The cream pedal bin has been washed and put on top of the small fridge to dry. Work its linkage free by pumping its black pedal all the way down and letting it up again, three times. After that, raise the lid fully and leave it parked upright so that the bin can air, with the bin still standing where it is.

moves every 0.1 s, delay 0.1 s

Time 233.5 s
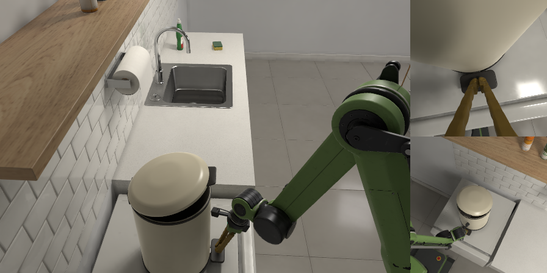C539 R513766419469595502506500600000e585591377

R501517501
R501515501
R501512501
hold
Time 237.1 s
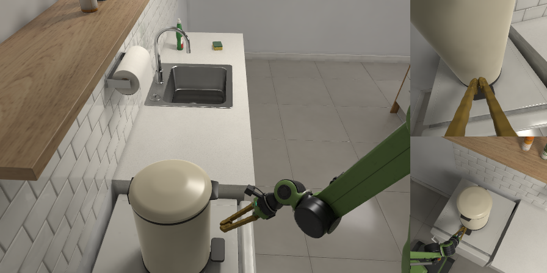C539 R516729418423564504506500600000e613578362

R502461500501500519500
R502461500501500519500
R502465500501500518500
R502472500501500515500
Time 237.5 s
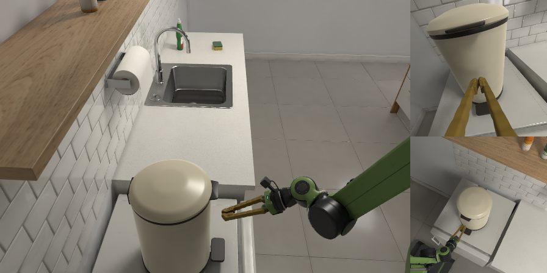C539 R517713418409542505506500600000e618577359

R501479500501500511500
R500486501500500508500
R500493501
hold
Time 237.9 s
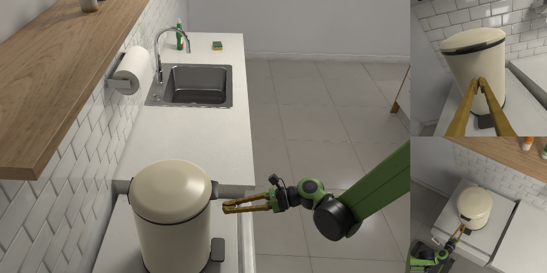C539 R516707418405531506506500600000e618577360

R502499500
R502499500
R501499500
R497496500
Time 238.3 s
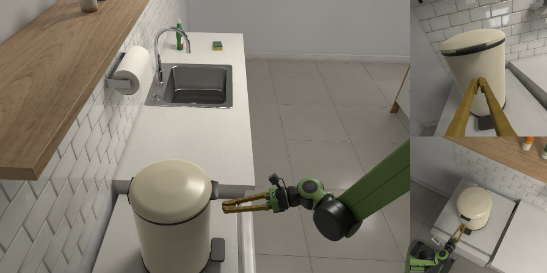C539 R516707418405531506506500600000e618577360

R493493501
R490487502
R489481502
R492478502
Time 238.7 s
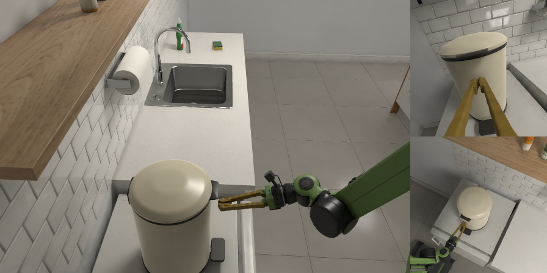C539 R512703419405531505506500600000e621576354

R496477501
R499478501
R501480500
R501481500
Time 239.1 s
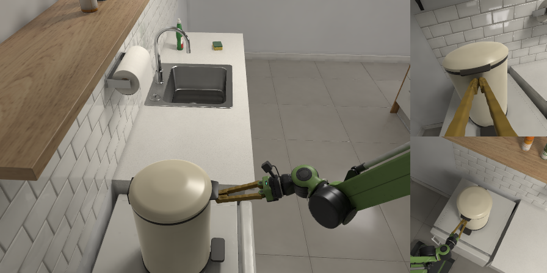C539 R510694419405532505506500600000e628574344

R502480500
R501478500
R500474501
R498468501
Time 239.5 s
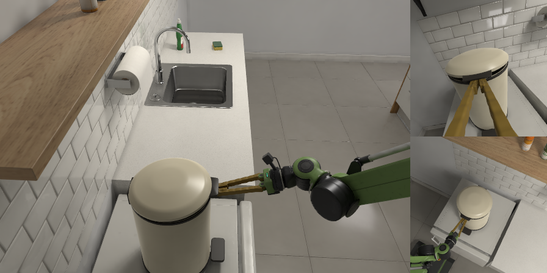C539 R509685419405532505506500600000e634574334

R495461502
R491454502
R486449502
R481449501
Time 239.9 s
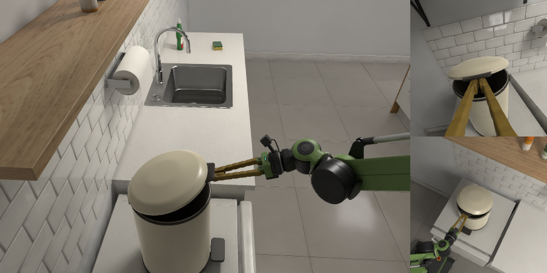C539 R505667419406532505506500600000e644575322

R477451501
R472453501
R469455501
R465458502
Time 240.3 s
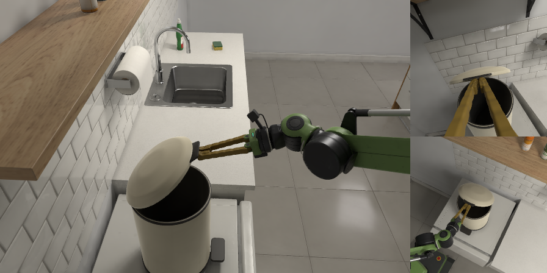C539 R493647420406532506506500600000e648576319

R462462502
R458467503
R456471503
R454476503
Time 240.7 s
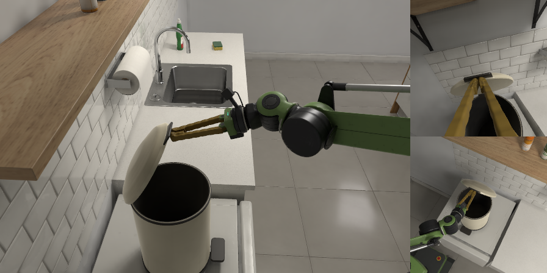C539 R475633420405532506506500600000e644575326

R452481503
R456485502
R462489502
R470492502
